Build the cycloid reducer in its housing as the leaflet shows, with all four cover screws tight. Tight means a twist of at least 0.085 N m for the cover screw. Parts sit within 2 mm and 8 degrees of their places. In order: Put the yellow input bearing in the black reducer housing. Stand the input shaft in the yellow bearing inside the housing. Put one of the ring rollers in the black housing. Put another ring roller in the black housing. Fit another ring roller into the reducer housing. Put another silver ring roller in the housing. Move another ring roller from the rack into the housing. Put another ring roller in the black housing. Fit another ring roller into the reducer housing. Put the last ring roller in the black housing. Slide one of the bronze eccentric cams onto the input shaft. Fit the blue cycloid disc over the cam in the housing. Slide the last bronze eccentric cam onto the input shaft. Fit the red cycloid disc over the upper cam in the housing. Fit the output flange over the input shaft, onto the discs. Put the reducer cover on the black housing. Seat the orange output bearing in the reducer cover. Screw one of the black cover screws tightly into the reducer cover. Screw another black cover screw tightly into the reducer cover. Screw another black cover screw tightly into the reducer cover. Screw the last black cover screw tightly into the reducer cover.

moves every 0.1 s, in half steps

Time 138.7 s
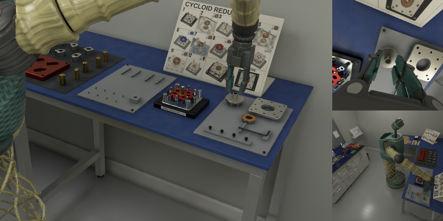C530 R567664578500600500589500455035e533537486

R498502500
R498510499
R497518497500498500500
R500522498
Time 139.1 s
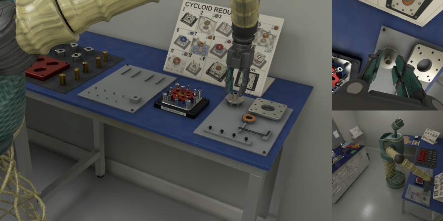C530 R567666577500600500590500455035e533537487

R500522500
R500516500
R498508500
hold
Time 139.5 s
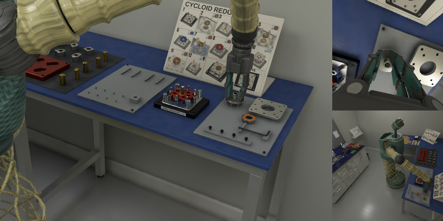C530 R567670577500600500590500456035e534539488

hold
R500500500500500500466
hold
hold
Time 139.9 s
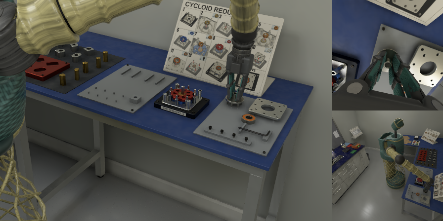C530 R567670577500600500590500456016e534539488

hold
hold
hold
R498482500
R498466500e498486484
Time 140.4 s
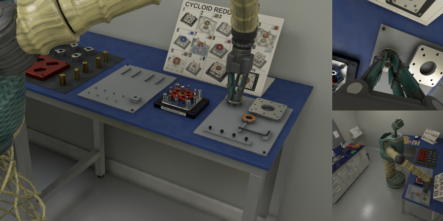C530 R567669577500600500590500456016e534539488

R500452500
R500452500
R498468500
hold
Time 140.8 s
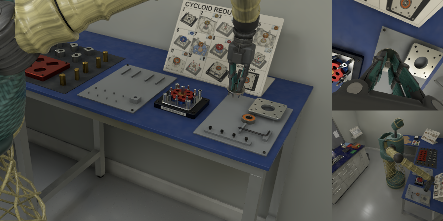C530 R567661577500600500590500456016e533535485

hold
hold
R479490499500504500500
R454482498500508500500
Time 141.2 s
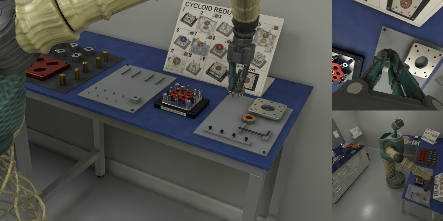C530 R566661577500600500589500455016e532534484

R433474495500508500500
R421470494500508500500e479456488
R413468496500510500500e478456493
R411468496498510500500
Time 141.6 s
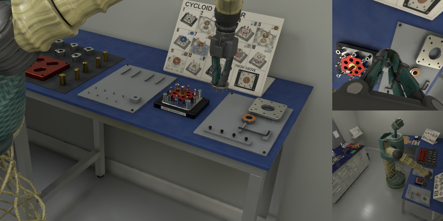C530 R552656576501600500586500449016e528524483

R409470497499508502500
R409472497500508502500
R417478495500508500500e475464506
R424488493498508500500e478470509
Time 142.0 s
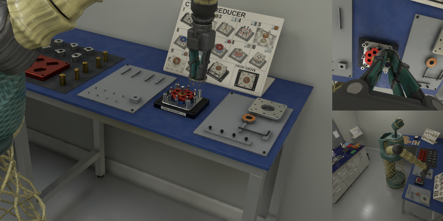C530 R533650575501600500583500444016e521513484

R441508495499508502500
R460522497500508502500
R479532497
R491534498500502500500
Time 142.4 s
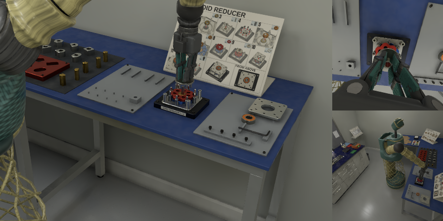C530 R521653574500600500579500439016e519511488

R498522499
hold
R498498500
hold
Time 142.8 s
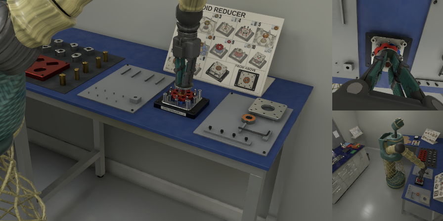C530 R521657573500600500579500439016e519512490

hold
R498500500
R496502499
R496510499
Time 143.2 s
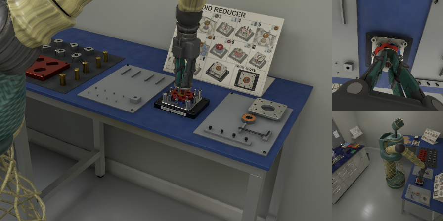C530 R521657573500600500579500439016e519512491

R498516499
R500518500
R500512502
R500506500
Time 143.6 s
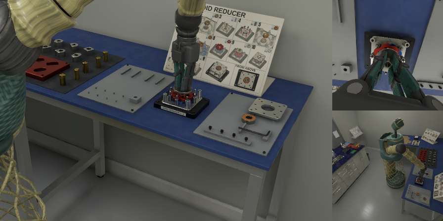C530 R520661573500600500579500439016e519514493

hold
hold
hold
hold
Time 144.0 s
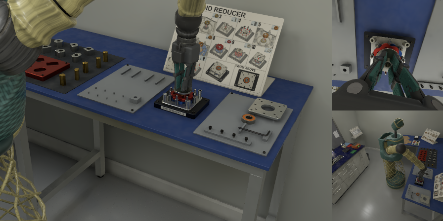C530 R521661573500600500579500439016e519514493

R498508500e506510501
R496520501
R498518500
R498508500
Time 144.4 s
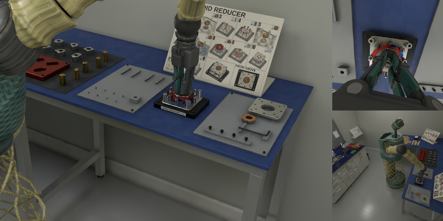C530 R520665573500600500579500439016e520516495

R498502500
hold
hold
hold
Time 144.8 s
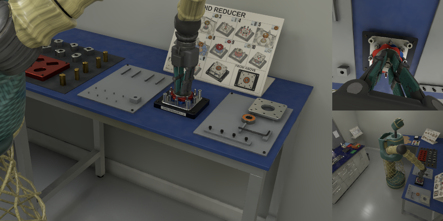C530 R520665573500600500579500438016e520516495

R500502500500500500514
R500502502500500500510
hold
R500500500
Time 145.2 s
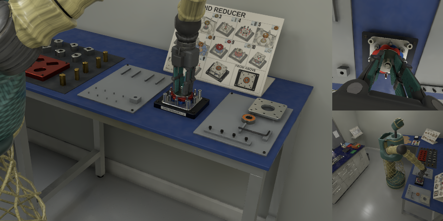C530 R520665574500600500579500438026e520516495

hold
hold
hold
R500476500
R504454499500502500540
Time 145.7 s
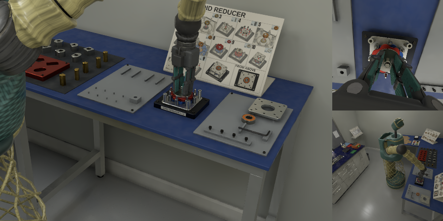C530 R521663573500600500579500438026e520515494

R516452498500508500540
R532466497500518500540e502492473
R559486497500534500540e508504480
R581502494500546500540e510512489
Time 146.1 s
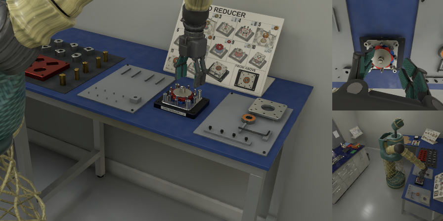C530 R528656573500600500569500427080e520513488

R592512489500550500532e513518495
R596512488500552500500e514522499
R596516490500552500500e515526503
R599518491500552498500e516528507
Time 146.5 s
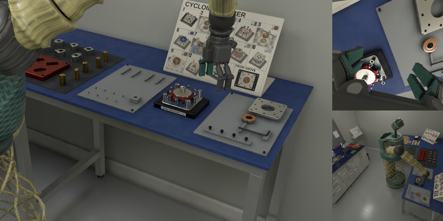C530 R549659571499600500535500406112e523518488

R598520490500552498500
R598520490500552498500
R596518490500552498500
R594516490500550498500e517538512
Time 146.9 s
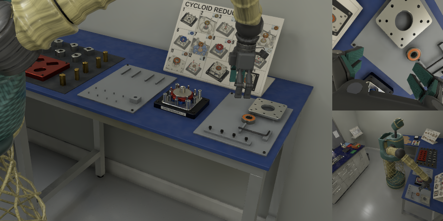C530 R571663568499600499496499400112e527525491

R594518490501550498500
R592522489501550498500
R576530491500544498500
R556538495500532498500
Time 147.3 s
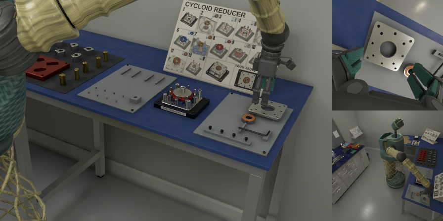C530 R591668566499600500460499408112e531535494

R531542499500518498500
R512540499
R502524500
hold
